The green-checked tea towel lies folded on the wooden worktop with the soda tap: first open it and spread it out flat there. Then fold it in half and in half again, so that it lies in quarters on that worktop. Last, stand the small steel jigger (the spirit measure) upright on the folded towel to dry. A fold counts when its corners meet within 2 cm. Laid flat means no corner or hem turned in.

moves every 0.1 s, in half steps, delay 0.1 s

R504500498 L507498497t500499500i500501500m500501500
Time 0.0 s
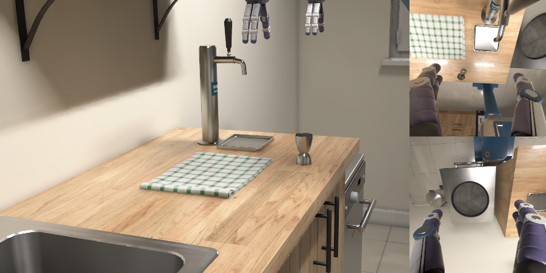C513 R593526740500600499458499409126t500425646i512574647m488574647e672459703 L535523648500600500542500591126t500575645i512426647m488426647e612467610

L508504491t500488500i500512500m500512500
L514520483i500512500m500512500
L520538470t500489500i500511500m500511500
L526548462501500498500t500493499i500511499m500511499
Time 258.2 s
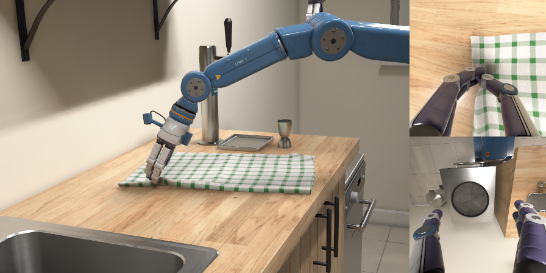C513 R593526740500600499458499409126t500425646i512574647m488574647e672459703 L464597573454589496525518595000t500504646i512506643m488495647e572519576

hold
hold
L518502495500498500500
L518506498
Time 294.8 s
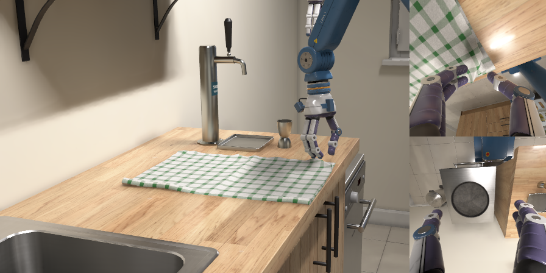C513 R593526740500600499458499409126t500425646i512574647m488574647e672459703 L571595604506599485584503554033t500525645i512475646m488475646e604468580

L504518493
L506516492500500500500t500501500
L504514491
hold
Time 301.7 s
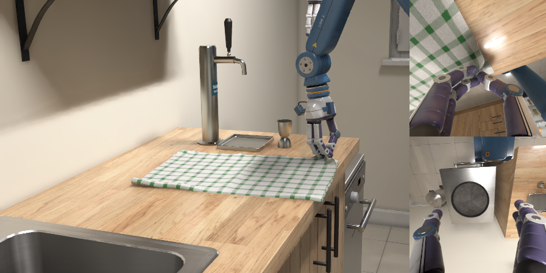C513 R593526740500600499458499409126t500425646i512574647m488574647e672459703 L574597611514598489580496560003t500511644i512489646m488493645e603469591

Lt500509501i500493500m500492500
hold
Lt500501500
hold
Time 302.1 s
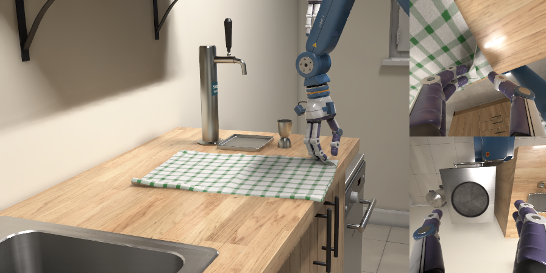C513 R593526740500600499458499409126t500425646i512574647m488574647e672459703 L574597611514598489580496560036t500527646i512474647m488475647e603469591

hold
L503486495t500507500i500493500m500493500
L503476495497496501500
L502466494497486501500
L501462491499474502500
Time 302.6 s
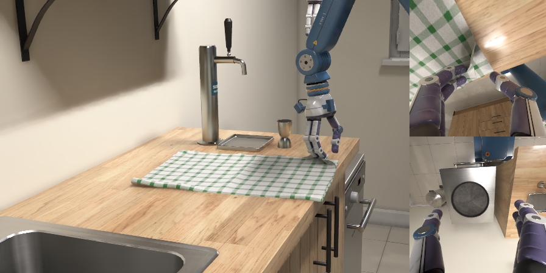C513 R593526740500600499458499409126t500425646i512574647m488574647e672459703 L574595611514598488579496561045t500532646i512469647m488470647e605467590

L501462488499458502500
L498464484496446502500
L497468486496448502500
L499474490496458502500
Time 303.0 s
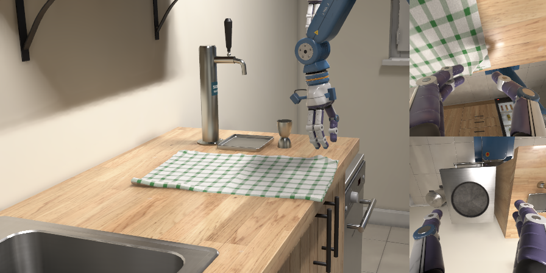C513 R593526740500600499458499409126t500425646i512574647m488574647e672459703 L574588610515598491559498581050t500534646i512467647m488468647e609465582

L503484492499474502500
hold
hold
hold
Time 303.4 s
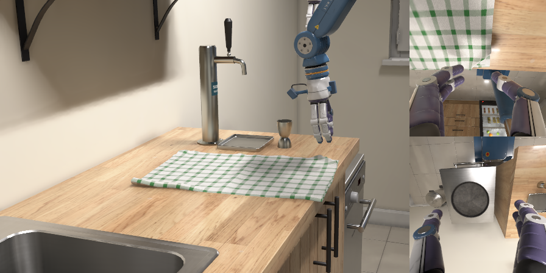C513 R593526740500600499458499409126t500425646i512574647m488574647e672459703 L574584609516599494542499591050t500534646i512467647m488468647e610465576

L474496502501500503500t500498500i500502500m500502500
L446494509501498506500t500494499i500504500m500505499
L421492514502498508500t500497500i500502500m500502500
L403490519504498512500t500493499i500505499m500505499
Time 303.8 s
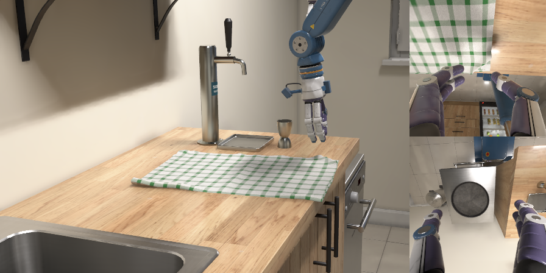C513 R594526740500600499458499409126t500425646i512574647m488574647e672459703 L568584610514599494541500591047t500532646i512468647m488469647e608466579

L397490520504498512500t500501500i500501500m500499500
L396490522505498513500i500499500
L398490523505498513500i500498500
L399492524504498515500i500499500
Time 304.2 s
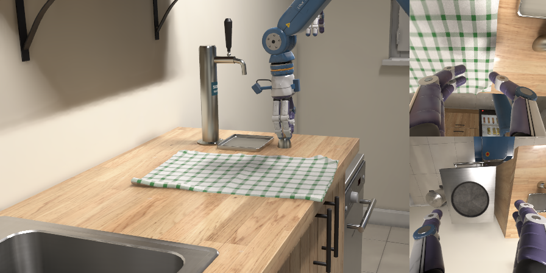C513 R593526740500600499458499409126t500425646i512574647m488574647e672459703 L546582615507600497540500592042t500530645i512471646m488471646e601470585

L403496526504500515500
L407502531505502518500
L410506533505504521500
L412510537507506522500
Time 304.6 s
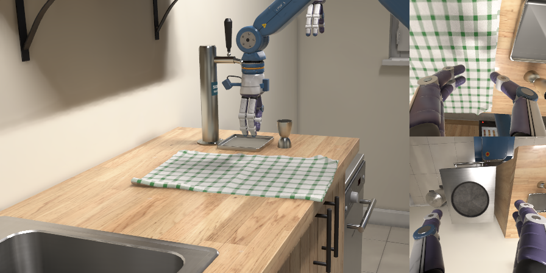C513 R593526740500600499458499409126t500425646i512574647m488574647e672459703 L525582622497600500540501592044t500531645i512470646m488470646e593477593

L414510538507506522500
L415510539506506523500
L415512537506506523500
L417512538506506523500
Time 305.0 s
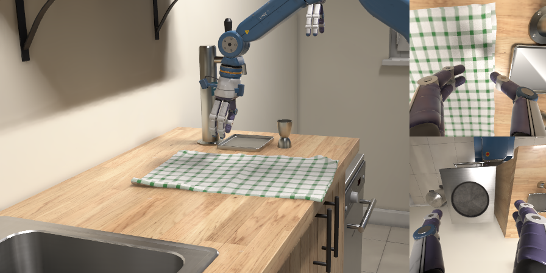C513 R593526740500600499458499409126t500425646i512574647m488574647e672459703 L505584630483598504544503590044t500531645i512470646m488470646e587486600

L418510536507504522500
L426516535505504521500
L445524528503504517500
L465524520502504511500
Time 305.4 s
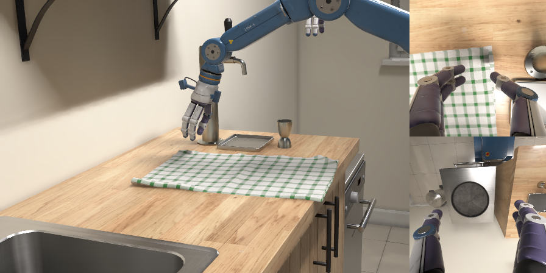C513 R593526740500600499458499409126t500425646i512574647m488574647e672459703 L486587639470595509546506588044t500531645i512470646m488470646e580500607

L486514507503502507500
L504506498
L517508492500500500500
hold
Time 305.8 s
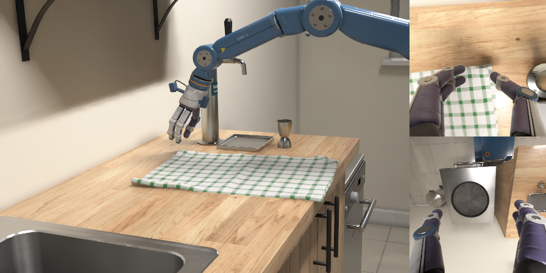C513 R593526740500600499458499409126t500425646i512574647m488574647e672459703 L478589643464593511547508588044t500531645i512470646m488470646e577508609

hold
hold
hold
L527542489
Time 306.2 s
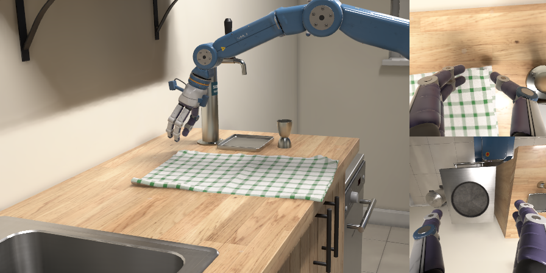C513 R593526740500600499458499409126t500425646i512574647m488574647e672459703 L478588643463592512547508588044t500531645i512470646m488470646e577508609

L526564491497502493500
L526576491
L528570490
L531560490497500493500
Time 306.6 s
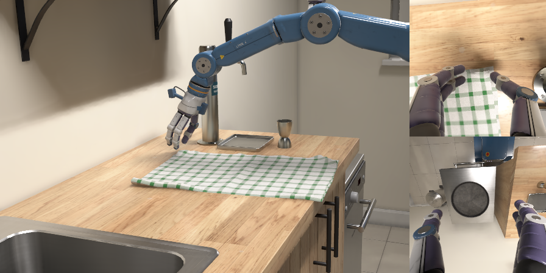C513 R593526740500600499458499409126t500425646i512574647m488574647e672459703 L477595643463592512548508587044t500531645i512470646m488470646e576514610

L532546488
L535536487
L539534485
hold
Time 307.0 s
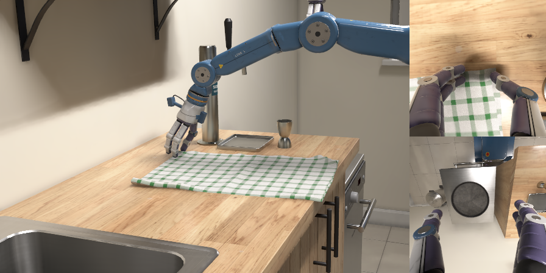C513 R594526740500600499458499409126t500425646i512574647m488574647e672459703 L476600644463592512548508587044t500531645i512470646m488470646e575518611

hold
Lt500496500i500504500m500505500
L537534484497502491500
L536534483496502492500i500505500
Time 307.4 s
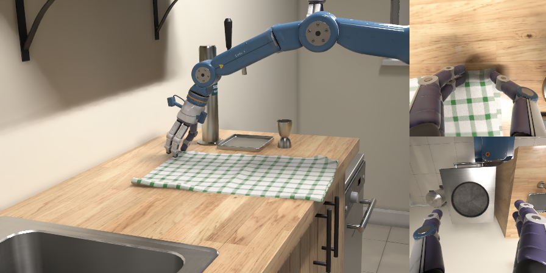C513 R594526740500600499458499409126t500425646i512574647m488574647e672459703 L476600644462592512548508587042t500530645i512471646m488471646e575518610

L537534481496504492500t500496500i500504500m500505500
L537534481496504492500t500496500i500504500m500504500
L538534480494504491500i500504500m500504500
L538534480493506493500t500496500i500504500m500504500
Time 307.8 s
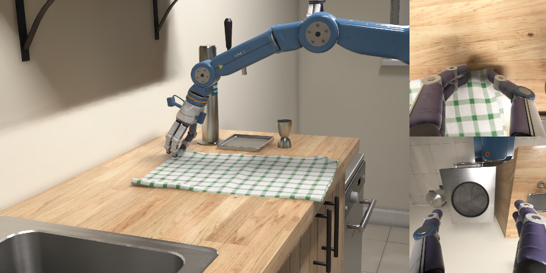C513 R594526740500600499458499409126t500425646i512574647m488574647e672459703 L475600643462592512551510586033t500525645i512476646m488475646e574518610

L538534480493506493500t500496500i500504500m500504500
L538534480493506493500i500504500m500504500
L535534480493508493500t500496500i500504500m500501500
L535534480493510493500i500504500m500498500
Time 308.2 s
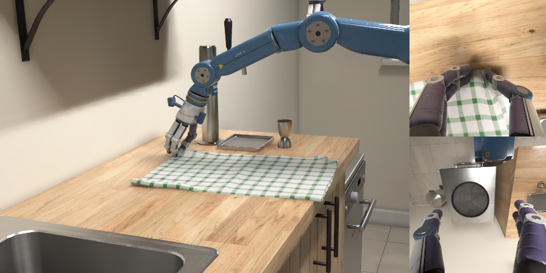C513 R594526740500600499458499409126t500425646i512574647m488574647e672459703 L475600642462592511554512583025t500522645i512481646m488479646e574518610

L536534479493510493500t500497500i500504500
L538532480493512493500t500497500i500504500
L538532480492514494500t500497501i500499501
L535532480492510494500t500497501i500498500
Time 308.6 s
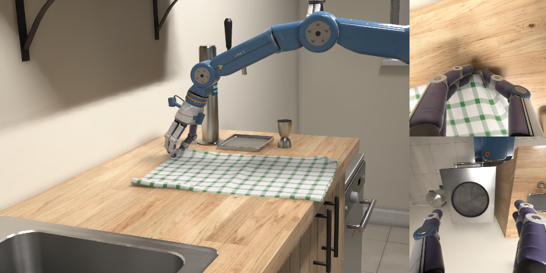C513 R594526740500600499458499409126t500425646i512574647m488574647e672459703 L475600641462592512561515578020t500518645i512485646m488477646e574518609

L535532480492504494500t500498499i500503499m500503499
L534532482492500494500t500489495i500512496m500511497
L534530482493500496500t500482491i500518493m500517495
L534528485t500482492i500516494m500516495
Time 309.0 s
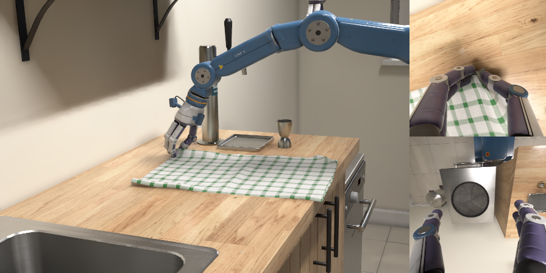C513 R594526740500600499458499409126t500425646i512574647m488574647e672459703 L475600640461591510563519575008t500511642i512490645m488483645e574517609

Lt500491497i500508497m500509498
Lt500498501i500503500m500501501
hold
Li500505499m500502500
Lt500494498i500508498m500505499
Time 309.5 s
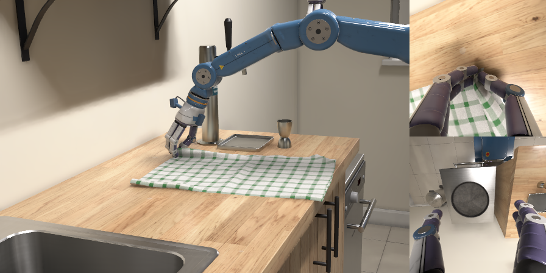C513 R594526740500600499458499409126t500425646i512574647m488574647e672459703 L475600640460591510563520575001t500508643i512493645m488487645e575516609

Lt500491496i500510497m500507498
Lt500488494i500512495m500510497
L535518487t500485493i500514494m500512496
L535508487t500483491i500516493m500513495
L535496487t500485493i500514494m500511496
L535486487498500496500t500491496i500510496m500506498
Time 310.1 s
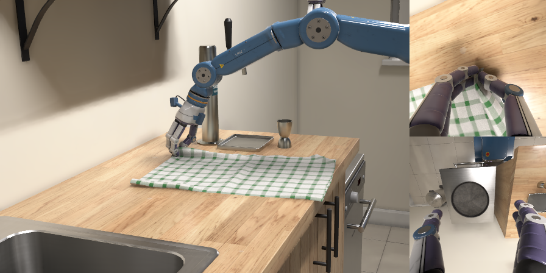C513 R593526740500600499458499409126t500425646i512574647m488574647e672459703 L475599640460591509563520575000t500507643i512493646m488490645e575515609

L538480487t500494498i500507497m500503499
L539476488498498496500
L537480489
L533484491498500496500
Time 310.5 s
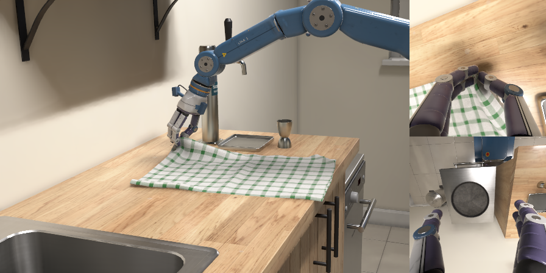C513 R593526740500600499458499409126t500425646i512574647m488574647e672459703 L477591639459591509562520575000t500508644i512493646m488489645e577507608

L526498491i500508497
L520506492
Lm500505499
L519510493
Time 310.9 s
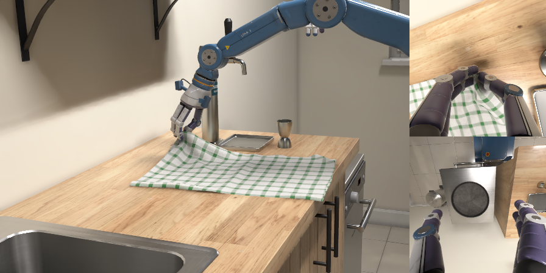C513 R593526740500600499458499409126t500425646i512574647m488574647e672459703 L479588638459591509563521575000t500508644i512493646m488488645e578503607

Lt500493497
Lm500506498
hold
hold
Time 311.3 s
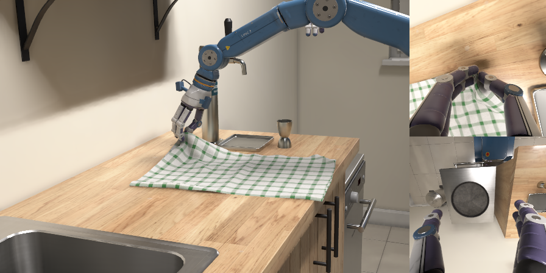C513 R593526740500600499458499409126t500425646i512574647m488574647e672459703 L480588638460591509563520575000t500508644i512494646m488489646e579502607

L512506493
L512504496
hold
hold
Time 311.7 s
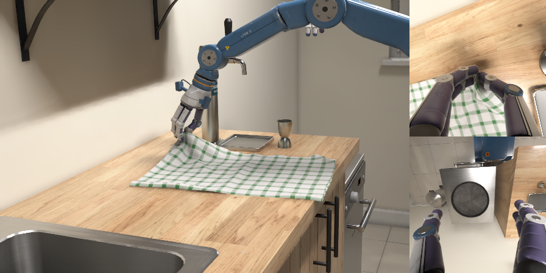C513 R593526740500600499458499409126t500425646i512574647m488574647e672459703 L479588639460591509563520575000t500508644i512494646m488489646e578503607

L514506493
hold
hold
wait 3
L527492489499498487500
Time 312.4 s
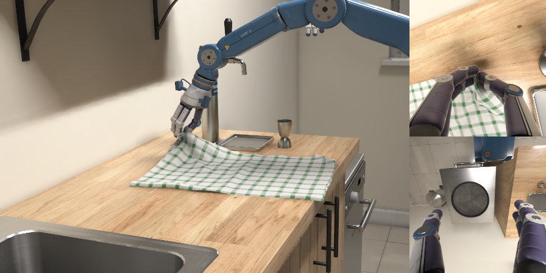C513 R593526740500600499458499409126t500425646i512574647m488574647e672459703 L479588639460591509563520575000t500508644i512494646m488489646e578503607

L539476485497498476500
L554464481494498467500t500491496i500509496m500506497
L569468477494500459500t500489495i500511495m500508497
L578466473492500458500t500487494i500513494m500510496
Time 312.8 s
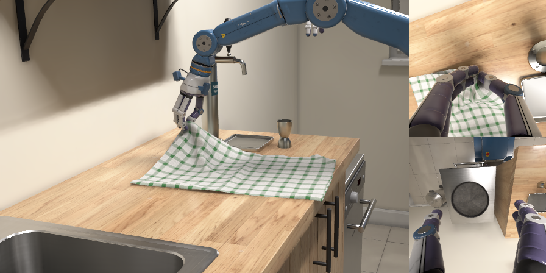C513 R593526740500600499458499409126t500425646i512574647m488574647e672459703 L483579637472596507564513576000t500508644i512494646m488489645e579502607

L587474472488500461500t500485492i500514493m500511495
L592478471487500465500t500483491i500516492m500513494
L595482470490500469500t500481489i500518491m500514493
L593482469492500476500t500481490m500514494
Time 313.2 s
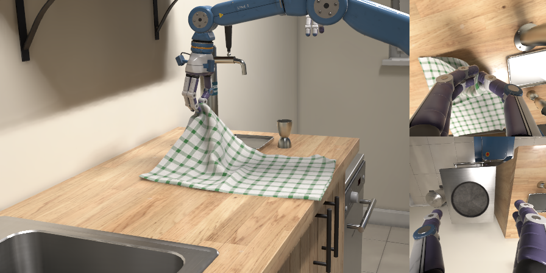C513 R593526740500600499458499409126t500425646i512574647m488574647e672459703 L492566634491600503566504575000t500507644i512494646m488490645e579501606

L589482468
L584480468
L586486469
L586490469496498492500
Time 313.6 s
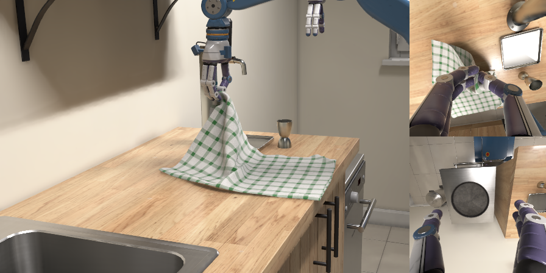C513 R593526740500600499458499409126t500425646i512574647m488574647e672459703 L506559629497600501566501575000t500507644i512494646m488490645e587486601

L581490470
L574488473
L575492471
L575498471
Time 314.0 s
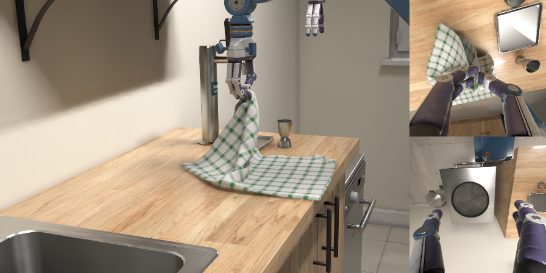C513 R593526740500600499458499409126t500425646i512574647m488574647e672459703 L523558623500600499565501576000t500507644i512494646m488490645e598473594

L575504471
L575510471t500484491i500516492m500512495
L572514472498500496500t500483491i500517492m500513495
L569520472496500492500t500484491i500516492m500512495
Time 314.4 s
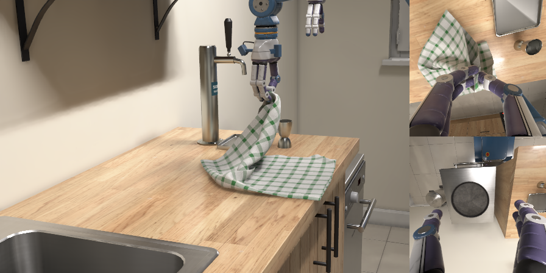C513 R593526740500600499458499409126t500425646i512574647m488574647e672459703 L538560618500600499565501576000t500507644i512494646m488490645e608466585

L568526474495500489500t500483490i500517491m500513494
L559526477495500489500t500484491i500516492m500512495
L547520481495500489500t500483490i500517491m500513494
L528508487t500484491i500516492m500512495
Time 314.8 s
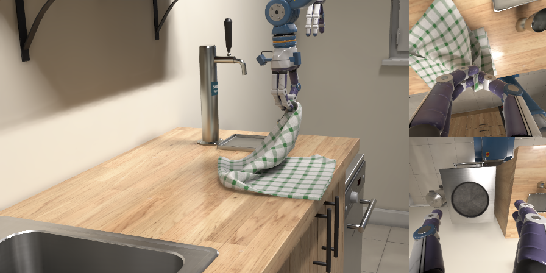C513 R593526740500600499458499409126t500425646i512574647m488574647e672459703 L551565613506600496566499575000t500507643i512494646m488490645e612464580

Lt500490495i500512495m500507497
L505498496498500499500t500494498i500509497m500504499
hold
Lt500493497i500509496
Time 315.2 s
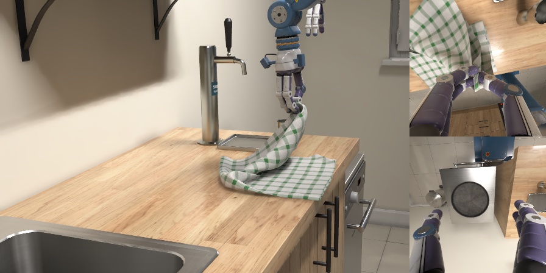C513 R593526740500600499458499409126t500425646i512574647m488574647e672459703 L553566612508600495566498575000t500507644i512494647m488490646e612463579

Li500509496m500506498
Lt500492497
hold
L502498497
L489490498501498503500i500510496
L474480502502498504500t500492496
L459470506504500508500
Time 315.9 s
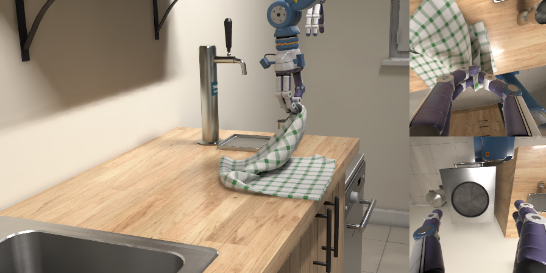C513 R593526740500600499458499409126t500425646i512574647m488574647e672459703 L552566613508600495566498575000t500507644i512494647m488489646e612464580

L448466509504500508500
L443466510504500508500
L442468511504500508500
L443474510
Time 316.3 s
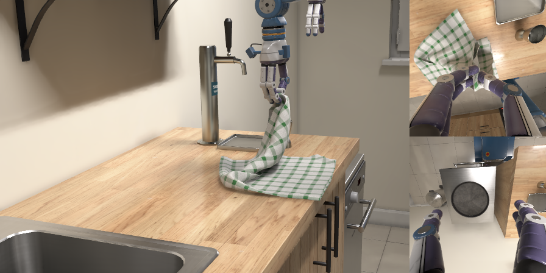C513 R593526740500600499458499409126t500425646i512574647m488574647e672459703 L541559615503600498566499575000t500507644i512494647m488489646e609465582

L443482510501500503500
L441488509501500503500
L442490507t500491496i500511495m500507497
L449490507
